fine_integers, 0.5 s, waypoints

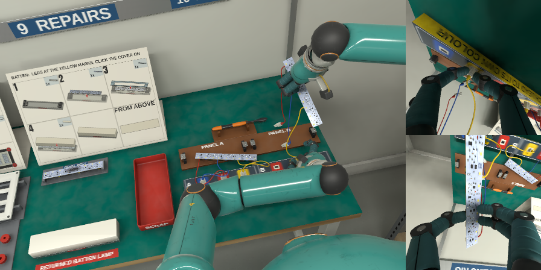R 570 -115 259, 47 3 -88, -24 97 -10, 16, tips 0 -19 129, 12 14 131, -12 15 131. L 495 -102 37, 73 4 -68, -39 85 -36, 24, tips 0 5 142, 12 -15 142, -12 -57 147. Base. Camera -82 176 910, 65 -3 -76, -17 -98 -10
57037,-11459,25908,-3509,26310,-512,1595,0,-1877,12939,1151,1387,13060,-1151,1471,13086,49506,-10230,3661,-6605,22374,-2328,2375,0,500,14205,1151,-1478,14240,-1152,-5693,14701,0,0,0

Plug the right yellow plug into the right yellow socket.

57079,-11491,25915,-3510,26312,-508,98,0,-1521,12790,1151,1260,13027,-1152,944,12774,49376,-10215,4302,-6596,22439,-2315,2705,0,722,14228,1152,-1710,14251,-1152,-5571,14707,-7,-2,0
